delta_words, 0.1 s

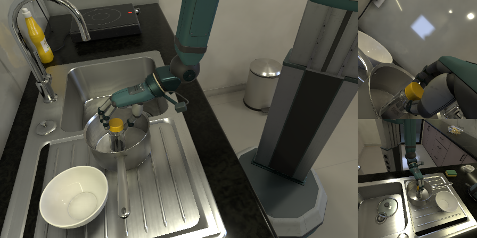R -184 468 456, -46 88 -14, -84 -48 -25, 32, tips 15 24 124, 21 72 125, 4 71 125. Camera 1425, -3 70 71, 100 4 0

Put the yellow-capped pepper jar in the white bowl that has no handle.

R up 15 near 2 close 15t502520495i499484496m500493498
